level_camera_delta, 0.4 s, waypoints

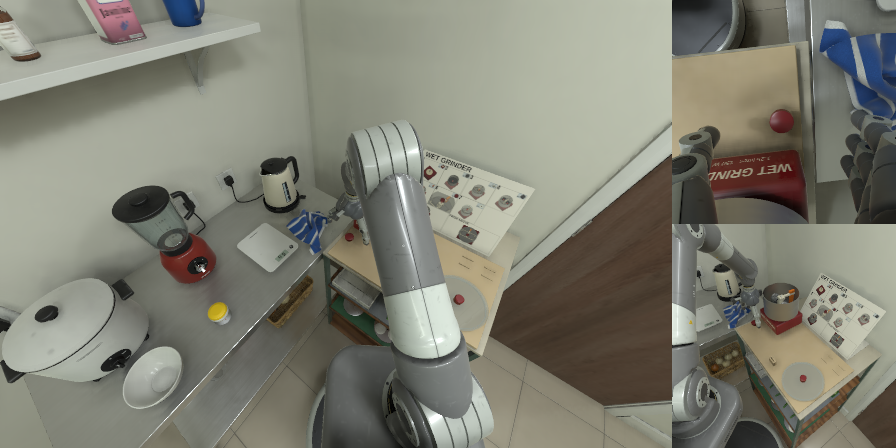R 56 751 617, -3 100 3, -69 -4 72, 150, tips 0 -88 177, 30 85 179, 0 85 179, -30 84 178. Base. Camera 1745, 0 76 65, 100 0 0

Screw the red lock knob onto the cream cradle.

R499547500500500500469t500514499i500482499m500482500r500480500 B500500500
